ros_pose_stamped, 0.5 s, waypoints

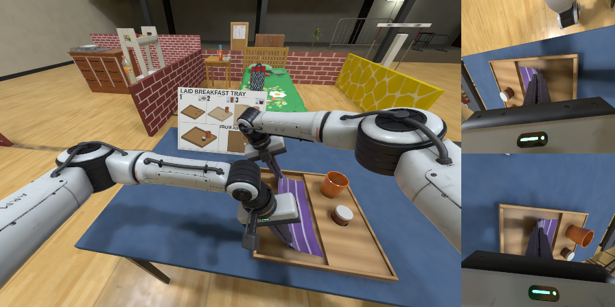R 554 -153 60, -3 -50 -87, -7 -86 50, 2. L 328 -137 60, -4 -50 -86, 6 86 -50, 2. Base. Camera 154 6 513, 75 5 -66, 7 -100 0
right_pose: {position: {x: 0.5538, y: -0.1534, z: 0.0600}, orientation: {x: 0.965, y: -0.035, z: -0.006, w: 0.258}}
right_gripper: {position: 0.0020}
left_pose: {position: {x: 0.3284, y: -0.1372, z: 0.0601}, orientation: {x: -0.036, y: -0.965, z: 0.261, w: 0.011}}
left_gripper: {position: 0.0024}
base: {forward: 0.0000, left: 0.0000, turn_left: 0.000}

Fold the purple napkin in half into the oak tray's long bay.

right_pose: {position: {x: 0.5563, y: -0.1161, z: 0.0318}, orientation: {x: 0.966, y: -0.035, z: -0.005, w: 0.258}}
right_gripper: {position: 0.0000}
left_pose: {position: {x: 0.3319, y: -0.0993, z: 0.0330}, orientation: {x: -0.036, y: -0.965, z: 0.260, w: 0.012}}
left_gripper: {position: 0.0057}
base: {forward: 0.0001, left: 0.0001, turn_left: 0.001}
